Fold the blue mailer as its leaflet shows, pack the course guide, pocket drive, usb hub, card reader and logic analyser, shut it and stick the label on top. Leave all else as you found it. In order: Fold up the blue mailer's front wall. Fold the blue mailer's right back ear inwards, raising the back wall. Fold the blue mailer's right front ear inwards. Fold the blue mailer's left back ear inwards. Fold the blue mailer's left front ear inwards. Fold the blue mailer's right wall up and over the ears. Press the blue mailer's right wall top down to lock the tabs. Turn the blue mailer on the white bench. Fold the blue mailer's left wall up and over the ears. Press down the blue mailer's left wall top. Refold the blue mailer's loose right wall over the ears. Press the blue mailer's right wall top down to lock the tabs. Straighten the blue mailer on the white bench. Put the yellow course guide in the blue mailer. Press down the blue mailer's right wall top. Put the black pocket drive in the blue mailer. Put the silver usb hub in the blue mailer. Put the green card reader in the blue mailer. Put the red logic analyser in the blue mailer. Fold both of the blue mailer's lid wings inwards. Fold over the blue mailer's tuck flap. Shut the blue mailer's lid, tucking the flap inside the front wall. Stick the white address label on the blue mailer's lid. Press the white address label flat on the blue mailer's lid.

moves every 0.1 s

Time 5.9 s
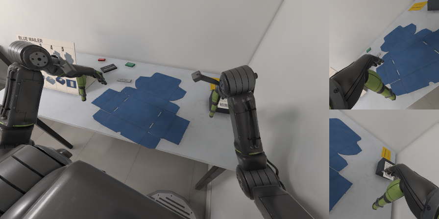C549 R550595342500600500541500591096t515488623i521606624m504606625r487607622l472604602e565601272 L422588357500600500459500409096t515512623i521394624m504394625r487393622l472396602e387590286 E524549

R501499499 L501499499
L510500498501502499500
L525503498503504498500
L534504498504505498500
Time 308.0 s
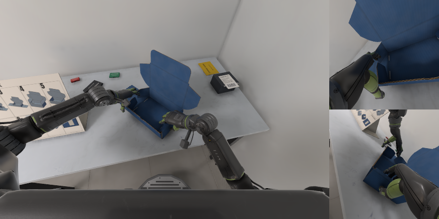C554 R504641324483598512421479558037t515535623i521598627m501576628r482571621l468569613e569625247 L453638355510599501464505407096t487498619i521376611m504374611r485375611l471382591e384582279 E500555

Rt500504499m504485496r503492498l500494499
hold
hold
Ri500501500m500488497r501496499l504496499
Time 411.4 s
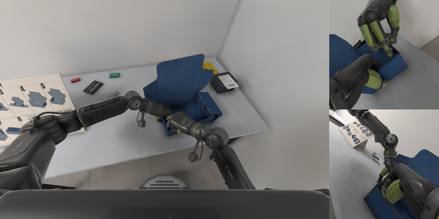C554 R503630321460586532433449553000t521544580i517548625m506544574r490540566l477539559e572624232 L497644335509600501402509482009t510470625i519444626m501447625r488446624l472426609e404590295 E500555

Li499495501m498494503r500496502
Lt500499500i500502499m500502499r500503499
Ri500499500 Li501505499m501506498r501506498
Li501505499m501505498
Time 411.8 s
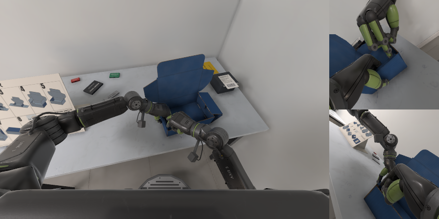C554 R503630321460586532433449553000t521544580i517549625m506544574r490540566l477539559e572624231 L497645335510600501402510482013t510471626i518441626m500444627r487443625l472426609e404590294 E500555

hold
Lr500501500
Ri500498499 Lm500501499
hold
hold
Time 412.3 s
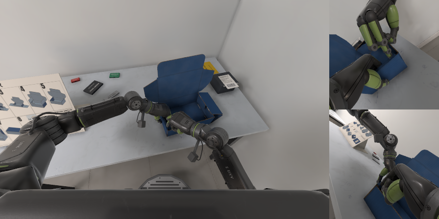C554 R503630321460586532433448553000t521544580i517549625m506544574r490540566l477539559e572624231 L497644335510599501402510482010t510471626i519445625m501448625r488447624l472426609e404590294 E500555

Ri501495498
R499508500i500496499
R499505500
R499502500
R499497500i500497499
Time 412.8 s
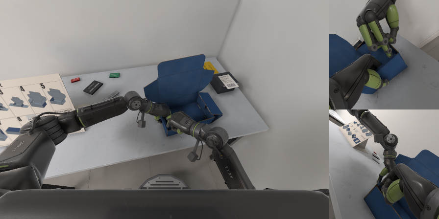C554 R503630321460586532432449553000t521544580i517548624m506544574r490540566l477539559e572625232 L497644334510599501402510482010t510471626i519445625m501448625r488447624l472426609e404590294 E500555

R500493499
R504487498
R507484498i500501500
R506488498i500502501
